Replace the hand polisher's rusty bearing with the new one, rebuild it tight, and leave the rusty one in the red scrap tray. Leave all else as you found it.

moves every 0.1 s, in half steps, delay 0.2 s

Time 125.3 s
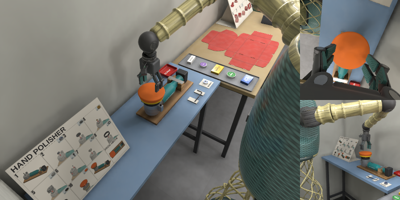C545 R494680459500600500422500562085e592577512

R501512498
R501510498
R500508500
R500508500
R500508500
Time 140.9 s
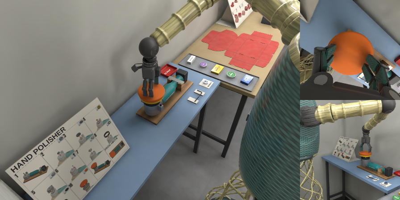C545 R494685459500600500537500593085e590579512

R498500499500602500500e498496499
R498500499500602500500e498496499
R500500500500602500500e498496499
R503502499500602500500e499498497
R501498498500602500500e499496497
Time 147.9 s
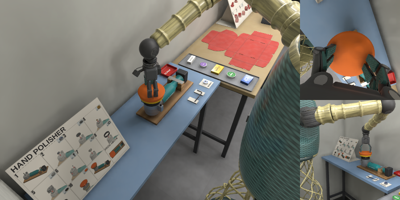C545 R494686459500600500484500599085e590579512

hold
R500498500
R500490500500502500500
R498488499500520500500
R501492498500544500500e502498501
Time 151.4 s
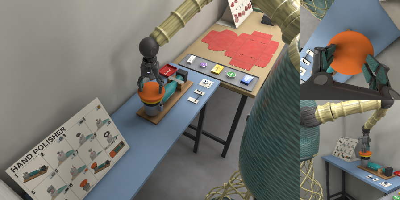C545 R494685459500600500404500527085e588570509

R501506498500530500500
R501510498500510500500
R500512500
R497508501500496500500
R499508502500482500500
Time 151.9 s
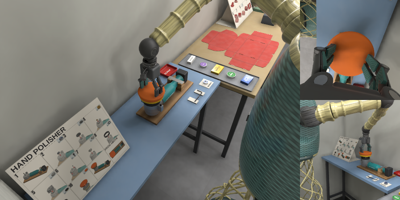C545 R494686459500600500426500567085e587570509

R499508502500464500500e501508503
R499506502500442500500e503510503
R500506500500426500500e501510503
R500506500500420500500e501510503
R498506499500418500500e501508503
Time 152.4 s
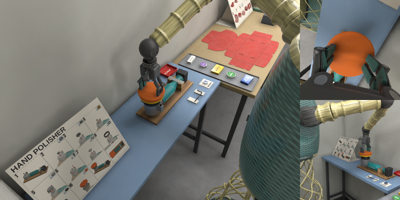C545 R494686459500600500411500546085e587571509

R498506499500418500500e501508503
R498506499500418500500e501508503
R498506499500416500500e501508503
R498506499500416500500e501508503
R498506499500418500500e501508503
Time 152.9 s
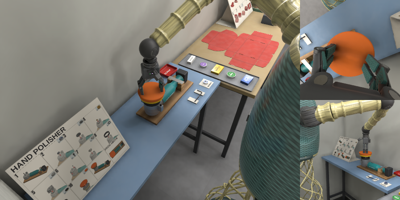C545 R494686459500600500403500474086e587572510

R497506501500418500500e503508503
R497506501500418500500e503508503
R500506500500418500500e503508503
R500506500500418500500e501506503
R498506499500418500500e502506501
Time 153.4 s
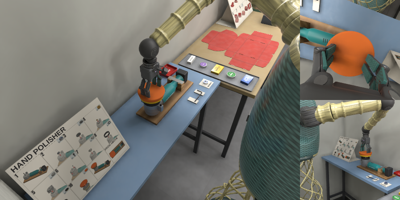C545 R494686459500600500448500415085e588574510

R498506499500416500500e502508501
R498506499500416500500e501508503
R498506499500418500500e499506502
R498506499500418500500e499506502
R498506499500416500500e499508502
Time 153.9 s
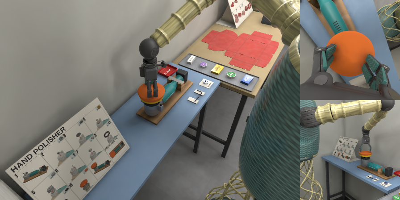C545 R494686459500600500521500402085e589575510

R498506499500416500500e499506502
R498506499500418500500e500506500
R501506498500418500500e500506500
R501506498500418500500e502506501
R500506500500418500500e501506503
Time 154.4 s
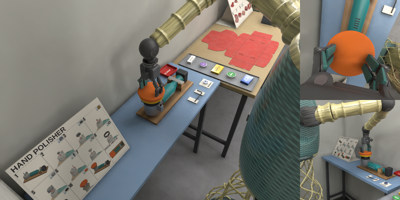C545 R494686459500600500578500437085e589576511

R500506500500416500500e501506503
R500506500500416500500e499506502
R500506500500418500500e500508500
R500506500500418500500e500506500
R500506500500418500500e500506500
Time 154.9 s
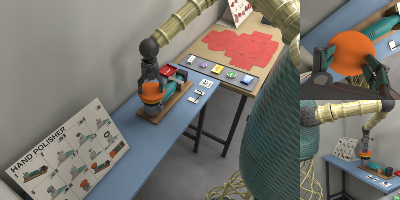C545 R494686459500600500599500516085e589577511

R500506500500416500500e499506502
R500506500500416500500e499506502
R500506500500418500500e500506500
R498506499500418500500e500506500
R498506499500418500500e499506502
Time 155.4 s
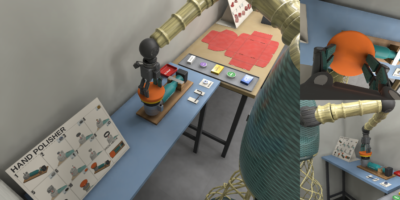C545 R494686459500600500561500579085e590577511

R498506499500418500500e499506502
R498506499500420500500e500506500
R499506497500434500500e500504500
R498506499500452500500e498504499
R498506499500472500500
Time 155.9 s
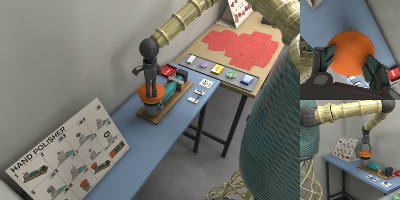C545 R494686459500600500491500600086e590578512

hold
hold
R499500497
R499492497
R501480498
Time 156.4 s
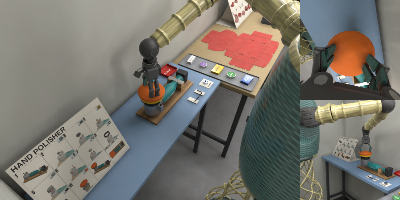C545 R494686459500600500469500595085e590578511

R503470499500502500495
R513468493500508500500
R520466490500516500490e522486505
R531466489500524500500
R538468487500530500493
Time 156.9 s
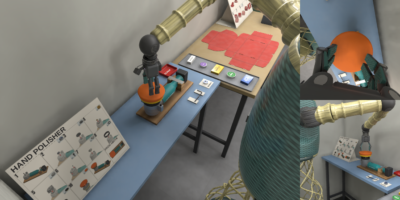C545 R495681458500600500471500596080e592575511

R540466485500532500500
R541464483500532500494e536482505
R543466484499530497500e536486505
R542468486499530497493e535484503
R541468483500532500500e533482502
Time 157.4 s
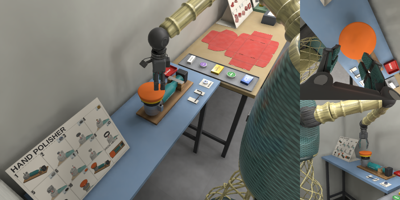C545 R505671455499600500498500600060e601570513

R539468483500530500497e533484502
R532474485501524498500
R522482490501518498500
R510490495
hold
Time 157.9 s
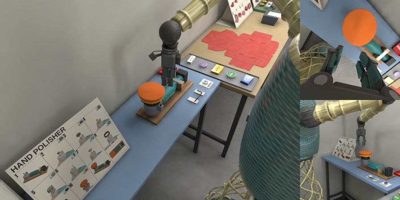C545 R516663451499600500525500597050e610565514

hold
hold
hold
R499502496497502501500
R499506491496504501500
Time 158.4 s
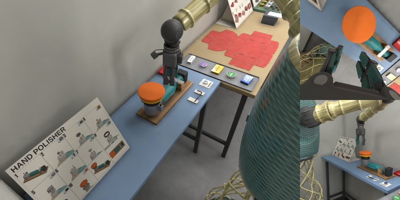C545 R517662450500600500528500596050e611564513

R497510484493504502500
R495514477491506503500
R492518472488508505500
R492520466486510506500
R492522460484512505500
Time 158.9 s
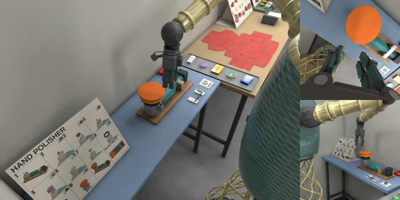C545 R516664446498600494533506594050e611566514

R490526453479514506500
R487526448477516507500
R488526444473518506500
R490526438471520506500e496532505
R489526434469522507500e494534505
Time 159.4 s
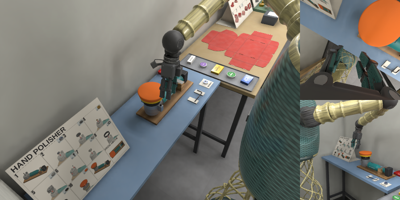C545 R513671434491597478543524587050e609573515

R487522429465524506500e496540505
R485518426461528505500e498546506
R487518427460530502500e498550506
R487510429458532501500
R485508428454534500500
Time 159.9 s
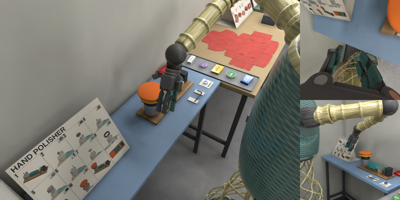C545 R510677418481587455558547567050e606582516

R485502428453534498500
R485498433449536495500
R486494439447538494500
R486490445445540493500
R483486453444540491500
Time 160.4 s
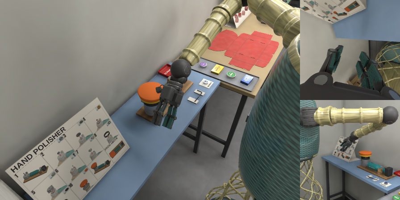C545 R505678397462561430575565516050e605596517

R483486461442540490500
R485486468442540490500e514578496
R488484479441540488500e516574495
R489484488439540487500e517572493
R490488499437540487500e517572493
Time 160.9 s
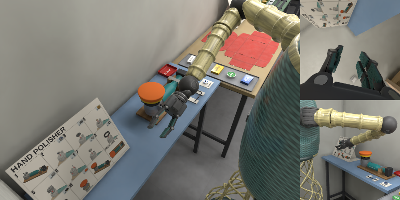C545 R501675387439527425575550457050e605612517

R489488509437540487500e516568490
R486486519437540487500e512566489
R483482526437540489500e509562486
R484484533436540490500e505562485
R487486540435538492500e505558483
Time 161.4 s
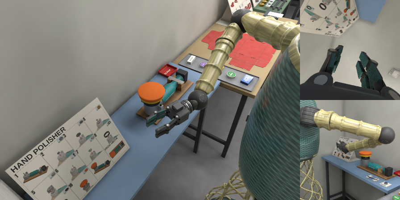C545 R497671389417499445555503417050e609629514

R492494546437538495500e506558481
R499498550439538495500e506556481
R505506552440536498500e506556481
R510512554444536499500e508556480
R517516553446536500500e509552478
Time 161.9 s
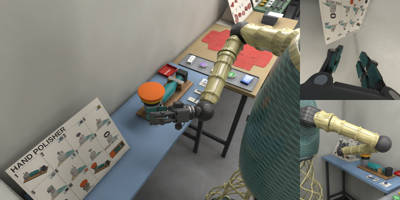C545 R495669401403483482524450417050e610643510

R524520551448536500500e509550478
R526522550451534503500e507548477
R529526547455534505500e508546480
R534528544458534506500e509544478
R538528539461532505500e508540480
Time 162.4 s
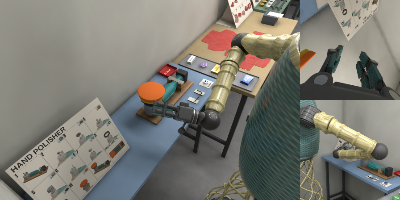C545 R501674415404483521503416446050e613656505

R537528535465530506500e508538482
R539526531469528507500e508536482
R538526526471526506500e508532482
R537524524475524505500e507528483
R536522520480524504500e507526485
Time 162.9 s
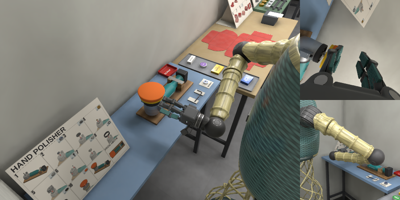C545 R511681425414491550497403477050e616665501

R533520516482522505500e507522485
R529516513484518503500e506518487
R524514512486514504500e505516491
R518512508491512503500e502514492
R515508505493510502500e502510492
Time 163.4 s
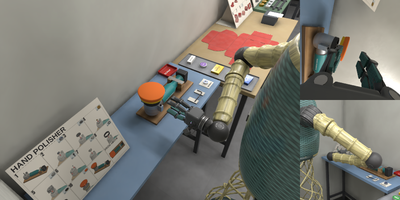C545 R520687429425498566498400495050e619671497

R510504503496506501500e502506494
R504502501e501504498
R502502501e498502499
Re498500499
hold
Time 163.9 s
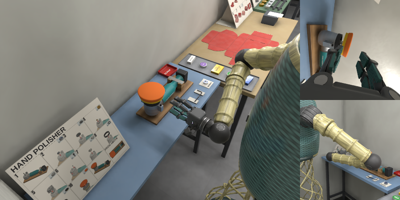C545 R523688431429500570500400500050e620673496

hold
R492502504e508504496
R484506512e516508495
R476510522e523510495
R473512527e517502499
R472514529
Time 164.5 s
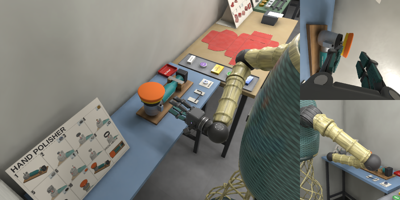C545 R521689432429500570500400500050e621674495

R470512528500500500500
R474510523
R483508516
R494504506
R497502501
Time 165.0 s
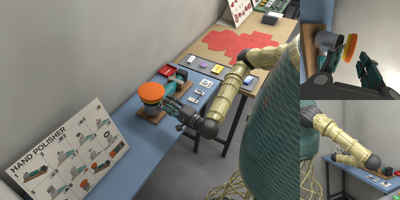C545 R513692439429500570500400500050e622673496

hold
hold
R497498503
R493498510
R484498516
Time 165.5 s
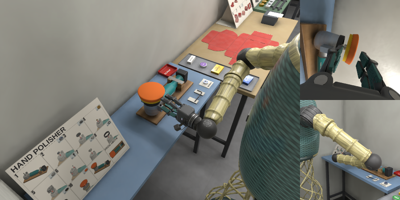C545 R512693440429500570500400500050e622673497

R479500519
R479500521e501496503
R481500519
R484500516
R486500510
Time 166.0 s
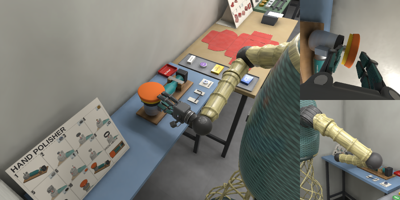C545 R508693445429500570500400500050e622671498

hold
R498498499
R500498500500500500460
R500498500500500500460
R500500500500500500460
